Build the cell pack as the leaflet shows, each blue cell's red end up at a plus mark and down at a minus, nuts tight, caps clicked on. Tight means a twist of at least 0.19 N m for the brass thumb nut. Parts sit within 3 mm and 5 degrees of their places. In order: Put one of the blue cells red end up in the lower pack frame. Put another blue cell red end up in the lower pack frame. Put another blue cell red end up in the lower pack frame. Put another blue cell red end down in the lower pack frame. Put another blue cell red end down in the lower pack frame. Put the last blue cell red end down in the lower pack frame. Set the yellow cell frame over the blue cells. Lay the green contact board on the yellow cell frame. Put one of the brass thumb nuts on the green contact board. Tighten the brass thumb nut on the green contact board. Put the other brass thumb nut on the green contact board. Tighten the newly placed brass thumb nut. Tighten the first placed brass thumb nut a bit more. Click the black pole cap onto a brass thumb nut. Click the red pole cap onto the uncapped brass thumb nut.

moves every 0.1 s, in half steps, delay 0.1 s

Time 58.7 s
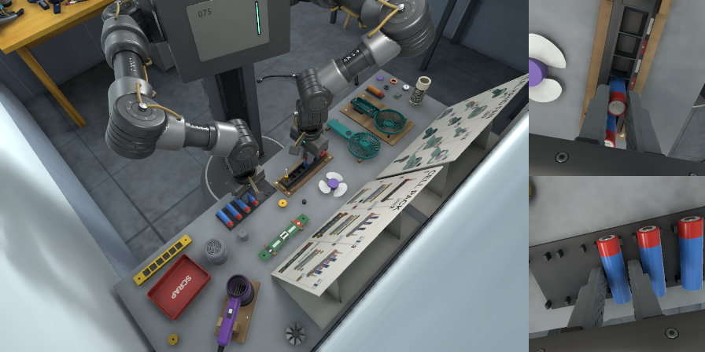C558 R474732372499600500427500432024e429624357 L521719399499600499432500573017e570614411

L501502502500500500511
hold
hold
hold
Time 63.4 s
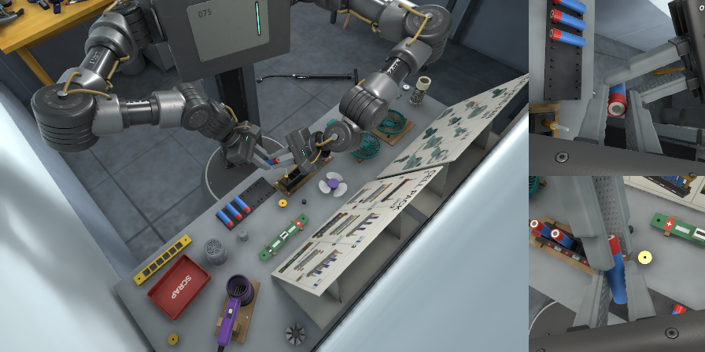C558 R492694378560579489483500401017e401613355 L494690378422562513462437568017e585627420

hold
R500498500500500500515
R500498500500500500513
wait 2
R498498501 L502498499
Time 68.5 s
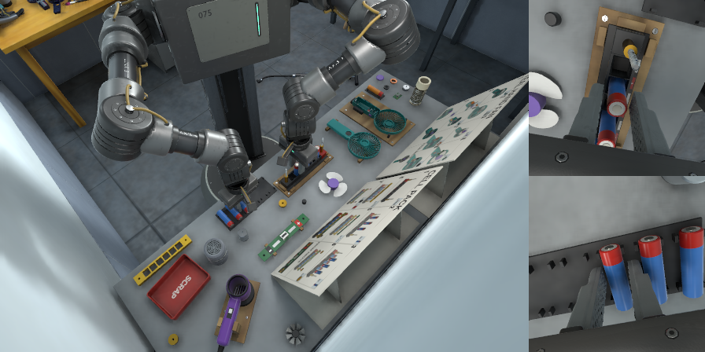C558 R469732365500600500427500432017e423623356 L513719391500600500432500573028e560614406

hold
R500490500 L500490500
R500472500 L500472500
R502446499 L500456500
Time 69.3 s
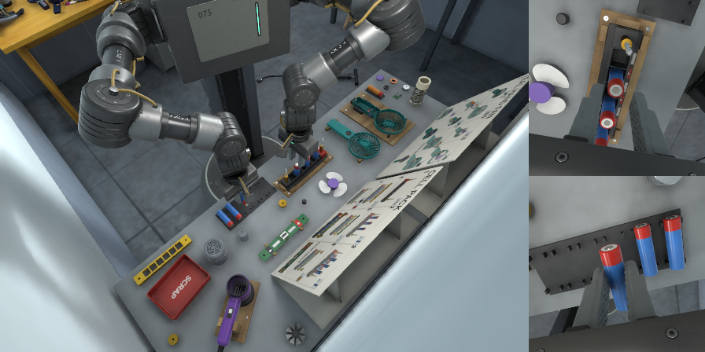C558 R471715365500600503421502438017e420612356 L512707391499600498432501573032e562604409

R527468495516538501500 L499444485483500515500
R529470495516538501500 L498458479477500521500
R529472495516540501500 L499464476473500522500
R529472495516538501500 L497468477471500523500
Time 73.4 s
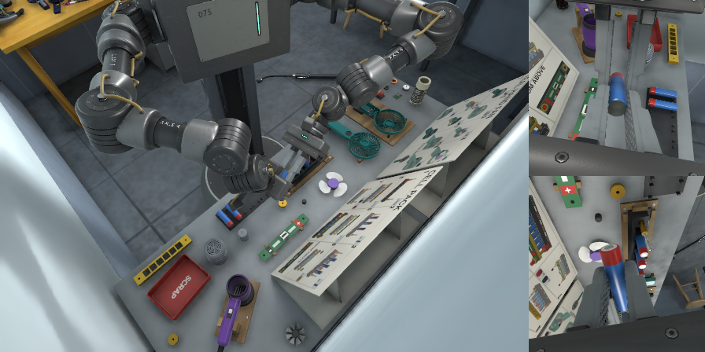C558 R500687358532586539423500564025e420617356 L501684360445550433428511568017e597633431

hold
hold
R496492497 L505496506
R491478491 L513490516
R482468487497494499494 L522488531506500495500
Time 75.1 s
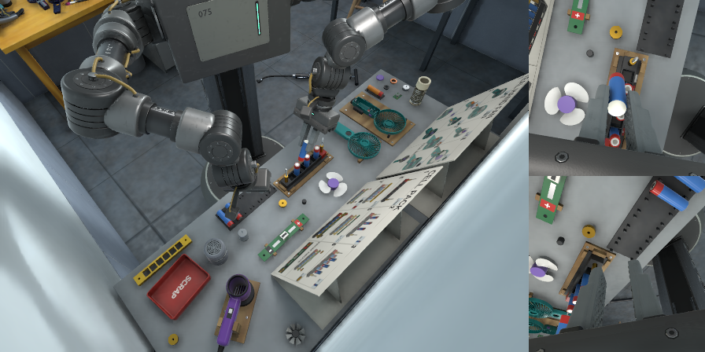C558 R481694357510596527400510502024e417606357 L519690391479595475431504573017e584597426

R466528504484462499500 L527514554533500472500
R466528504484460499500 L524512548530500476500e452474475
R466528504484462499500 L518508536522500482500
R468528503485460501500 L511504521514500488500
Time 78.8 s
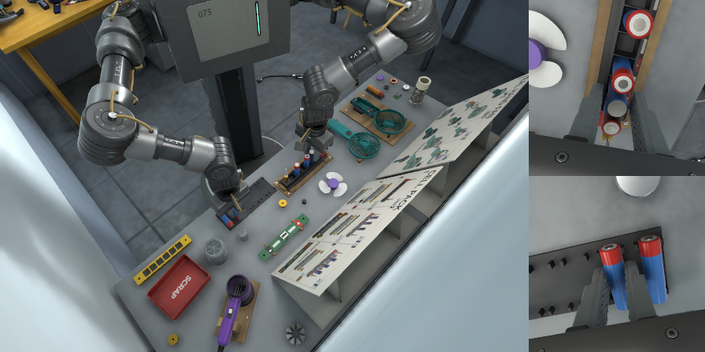C558 R463731359500600499427499432017e415625354 L525720402500600500432500573028e573614413

hold
R500490500 L500488500
R500472500 L500470500
R503448501502502499500 L500458500
R504424503503504501500 L499456503
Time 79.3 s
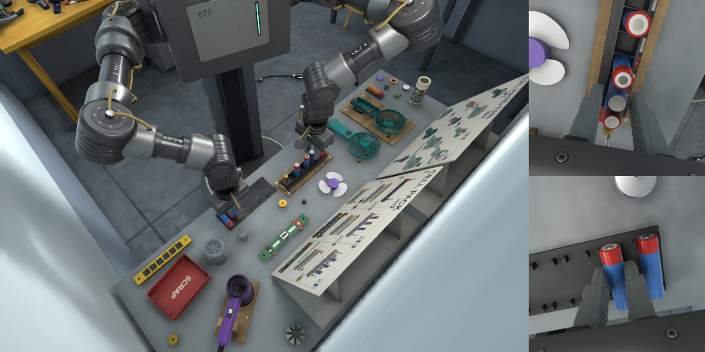C558 R463727359500600500427500432017e414622354 L525715402500600500432500574028e574610414

R512420501505512502500 L498450501498500501505
R521436501510524502500 L497438495497500504500
R529456499513532500500 L495434487491500509500e515446530
R533468499516536501500 L490442476485500514500e529462535
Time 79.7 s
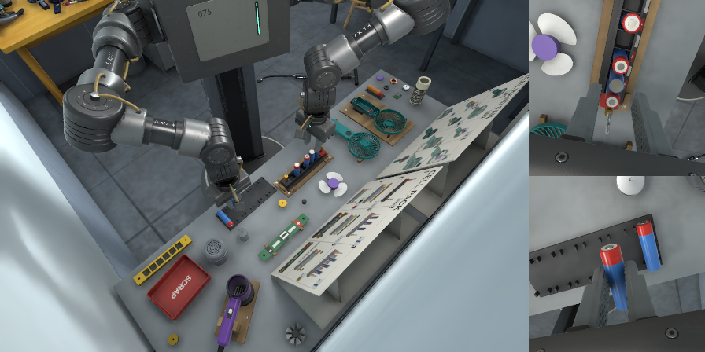C558 R467714359500600506418503443017e413614355 L524704401497600497432500574033e576602418

R533472499516538501500 L486456467476500519497e539482537
R535472503516540501500 L481466463473500522500e547506535
R536472500515540499500 L482470460471500523500e549512536
R536472500515540499500 L482470460472500525500
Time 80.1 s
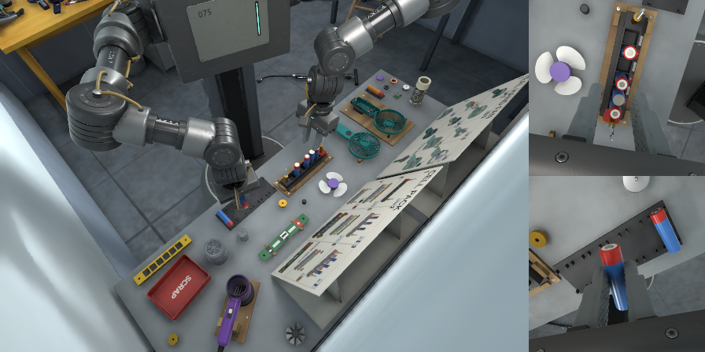C558 R473708359503599516406508467017e416614355 L521696394483597480432503573030e584600425

R534472501516538501500 L482468460470500524500
R534472501516538501500 L480466461470500524500
R537472502516538501500 L481466463470500524500
R536472500516540501500 L483466462471500526500
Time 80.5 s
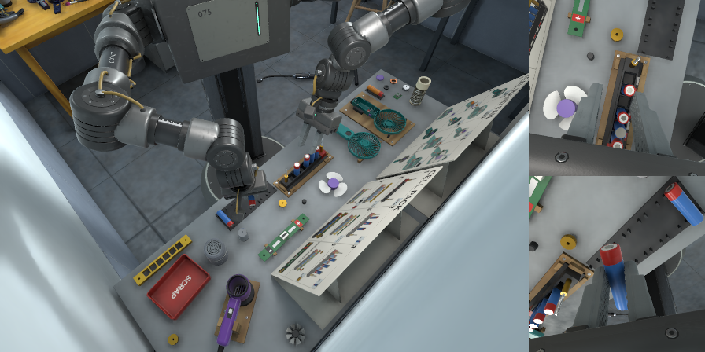C558 R480703359508596525401509494017e418615355 L517690387468587462431506572030e593606432

R538470499516540501500 L483466462471500526500
R535472498515538499500 L483466462470500524500
R536472500515538499500 L481466463471500523500
R536470500516540501500e504504500 L481464463470500524500
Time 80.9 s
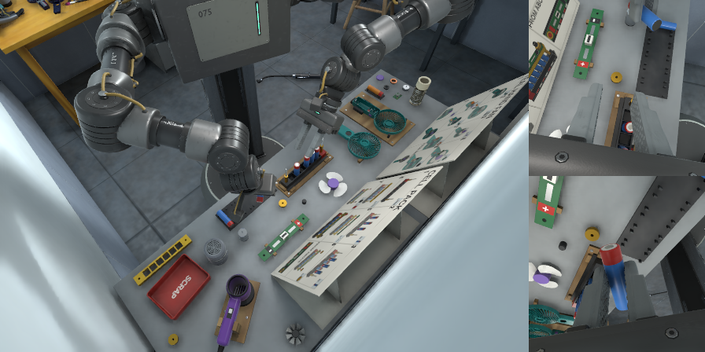C558 R487697359516593533403509522017e419616355 L514683379455571446430509571030e601615438

R538470499516540501500e507500501 L483466462471500523500
R538472499516538501500 L484470463473498522500
R538472499515538499500 L481482463478500518500e506546504
R535472498515538499500 L474498462486500512500e494540483
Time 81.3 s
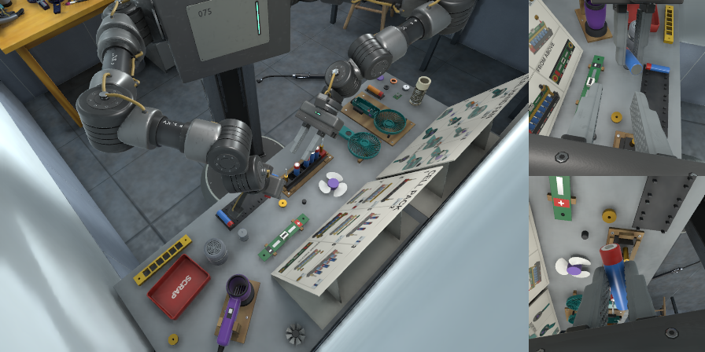C558 R495691359524590537412504548017e420617356 L510677372446554435428511569030e604625442

R530474496513534500500 L473510464492500506500e484532477
R521482496512524501500 L476514474
R513488500507514501500 L487510487
R507494501 L496504496
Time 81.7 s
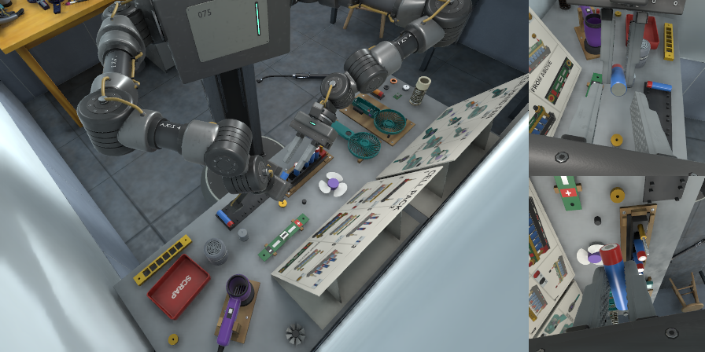C558 R500687358531587539422499563017e421618355 L506680366444550434428511568030e602630437

R503498501500502500500
hold
hold
hold
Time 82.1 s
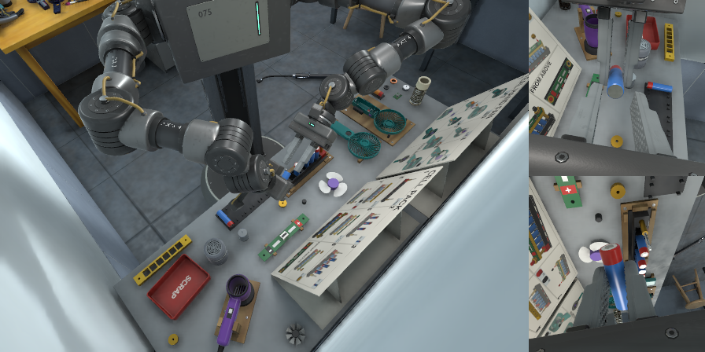C558 R500687358531587539423499563017e421618355 L506680366445550433428511568030e601630437

L500500500
L498502496
L494506492
L486512485
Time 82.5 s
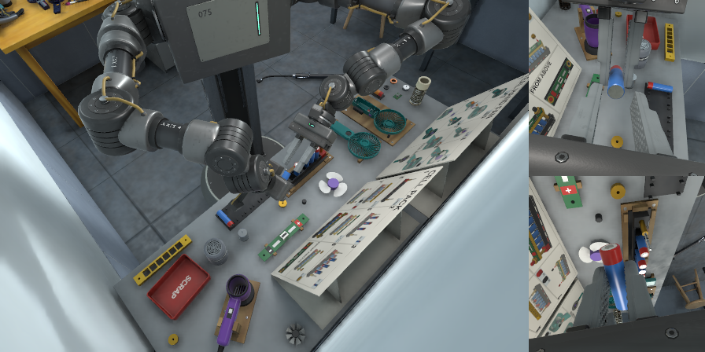C558 R500687358531587539423499563017e421618355 L505680365445550433428511568030e601631437

L482518478
L481518476
L484514481
L489510488
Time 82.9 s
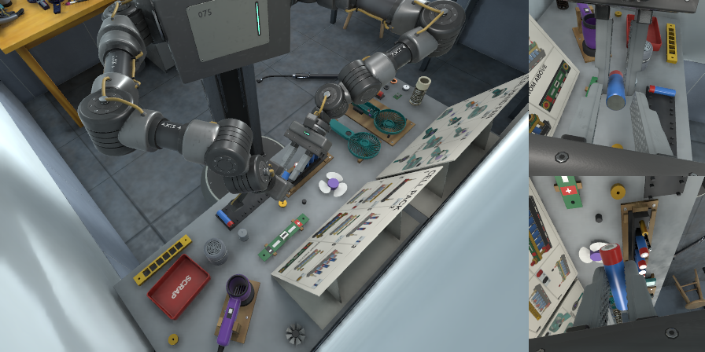C558 R500687358531587539423499563017e421618355 L502684361444550433428511568030e598634432

hold
hold
hold
L500498500500500500470
hold
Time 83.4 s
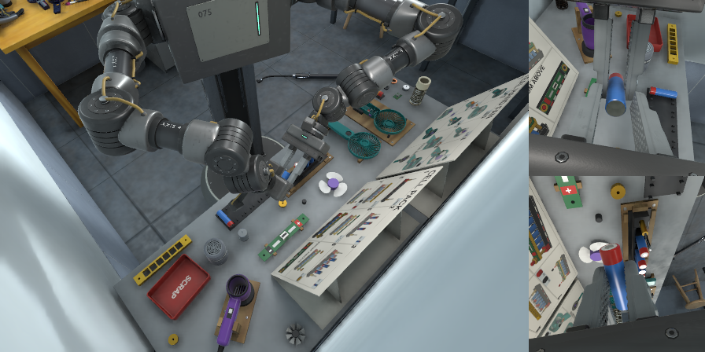C558 R500687358531587539423499563017e421618355 L501684360444550433428511568030e597634432

L500500500
hold
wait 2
R500498500500500500514
hold
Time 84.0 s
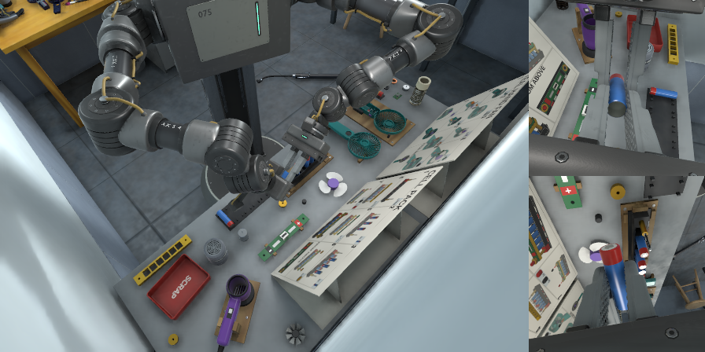C558 R500687358531587539423499563017e421618355 L501684360445550433428511568017e597634432

hold
hold
R496492497 L505494506
R491480491 L513488516502500499500
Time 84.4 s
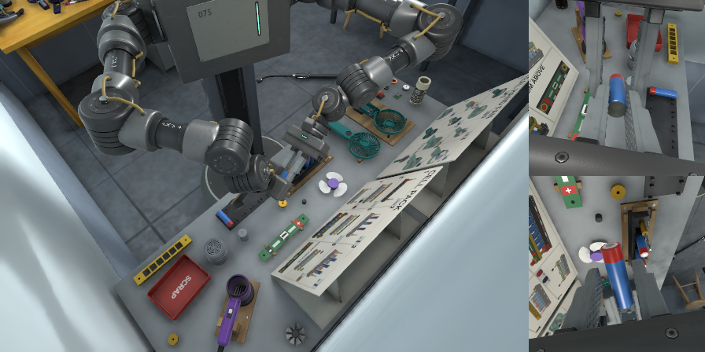C558 R500687358531587539423499563031e421618355 L501684360444550434428511568017e597634432

R481470485497496499493 L519488529506500495500
R472470485495486498500 L521492541516500487500
R462486488490476498500 L521502546523500479500e492422493
R459508494487466500500 L518512545529500474500e476412479
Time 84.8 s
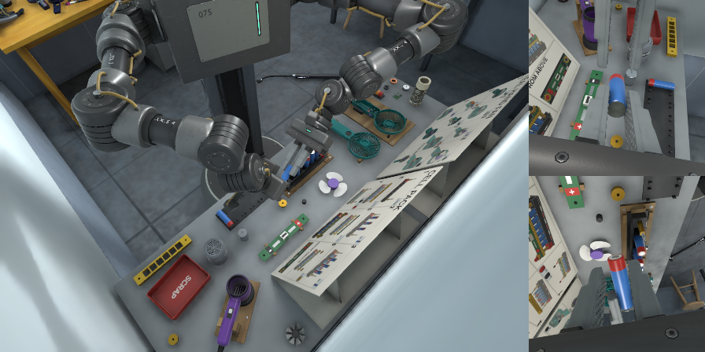C558 R496682355530587539419501559024e418613356 L505682366447557437428510569017e598625433

R456524498485462501500 L514520542533500472500e465416471
R459530498484460499500 L516520541535500471500e457418468
R459528498484460499500 L517518543533500472500e451424469
R460528500484460499500 L517518543533500472500e449430470
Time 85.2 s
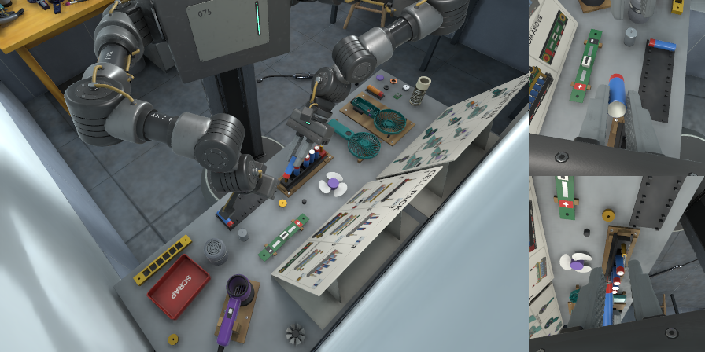C558 R488686355521591536407507536024e417611356 L509686375459577451430508571017e591610428

R458530501484460499500 L516518546535500471500
R460530500484462499500 L517516543535500471500
R462530499484462499500 L515516544535500471500
R461528497484462499500 L517516543533500472500
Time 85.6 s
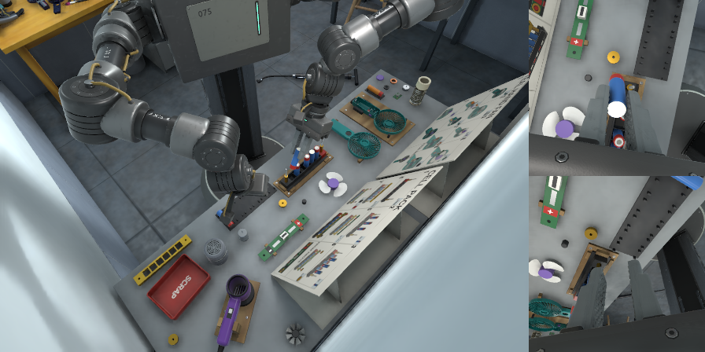C558 R480692355512595530401510509024e415609356 L512689383475592470432505573017e581599422

R461526497482460500500 L516514546533500472500
R459528498483460502500 L518514545534500474500
R462528499485460501500 L513510538530500476500
R462528499484462499500 L510508529522500482500
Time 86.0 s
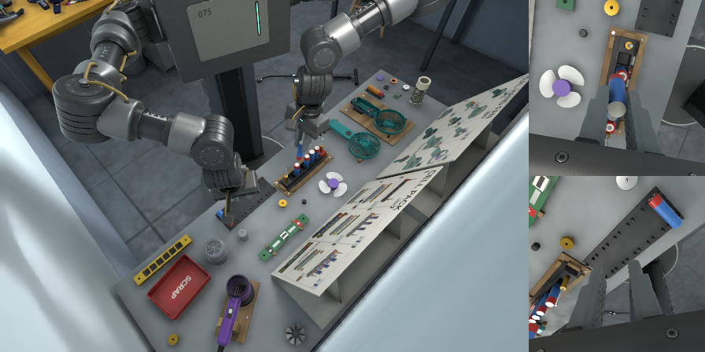C558 R472698354505598521402509481024e412609356 L516692392493599492432501573017e570595417

R461528497484462499500 L506504517512500489500
R461528497484460499500e480490501
R462528497484460499500e485494501 L502500504
R465526497484460499500
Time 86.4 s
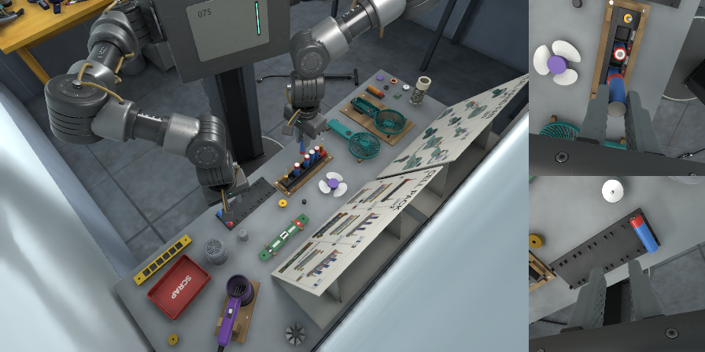C558 R464704354501599511411506455024e408608356 L517693395499600499432500573017e567594416

R465532497485464501500
R468542498487468500500
R477548498491476500500
R488548499
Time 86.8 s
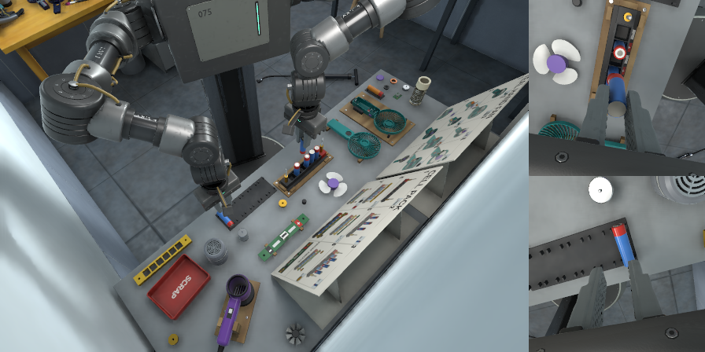C558 R458711353500600502424501434024e405611355 L517693395499600499432500573017e567594416

R497536499497496499500
R500518500
hold
hold
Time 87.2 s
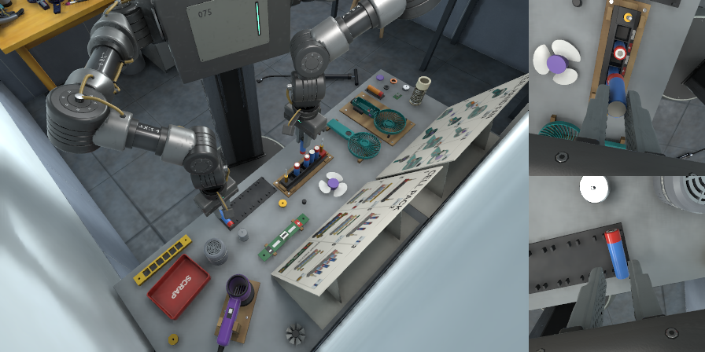C558 R457717353500600500427500432024e406614354 L517693395499600499432500573017e567594416

hold
hold
R500508500 L500526500
R500516500 L500552500e491534482
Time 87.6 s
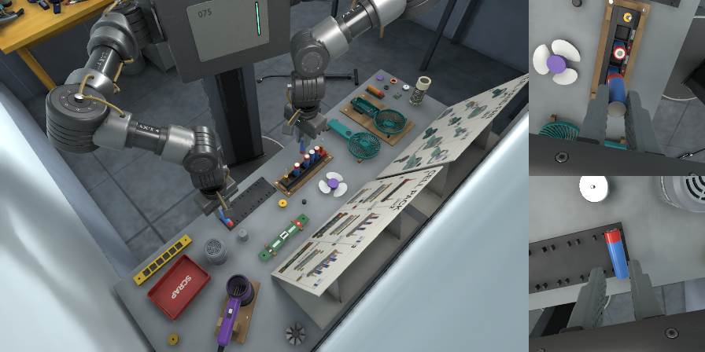C558 R457717353500600500427500432024e406614354 L517693395499600499432500573017e567595415

R500526500 L500580500
R500530500 L499586498
R500534500 L500578500
R501536502 L500558500
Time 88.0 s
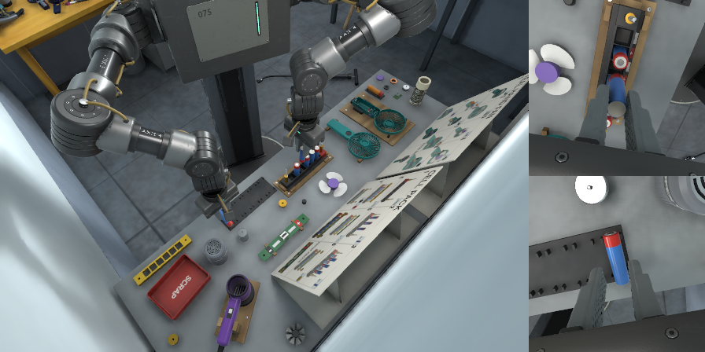C558 R457722353500600500427500432024e407618354 L517708395499600500432500573017e566607410

R501536502 L500542500
R499536503 L498536501
R500532500 L500530500
R500526500 L500524500
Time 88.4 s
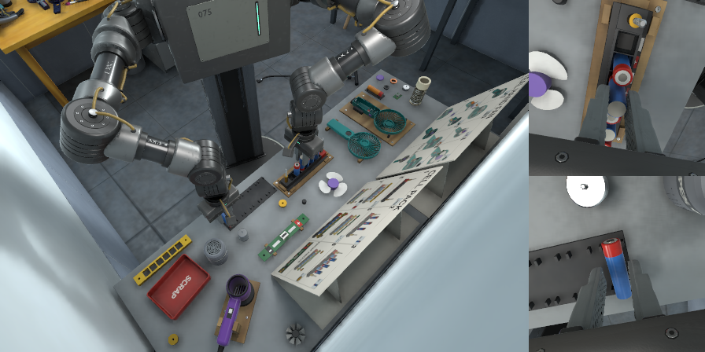C558 R457729353500600500427500432024e408624353 L517717395499600500432500573017e566614409

R500514500 L500514500
hold
R500500500500500500500
hold
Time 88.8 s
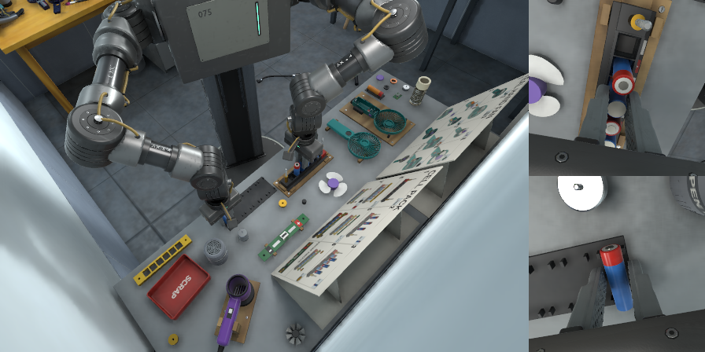C558 R457732353500600500427500432024e408625353 L517719395499600499432500573017e565615409

hold
R500498500500500500476 L500500500502500499515
L500500500500500500511
Le500494500
